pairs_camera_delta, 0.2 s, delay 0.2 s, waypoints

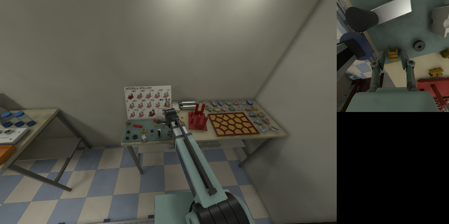R 12 177 918, 0 72 69, 21 -67 71, 40. Base. Camera 791, 0 -72 -69

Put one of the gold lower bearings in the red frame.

position x=+1 y=+11 z=+9 rotation rx=+0.1 ry=+0.0 rz=+0.1
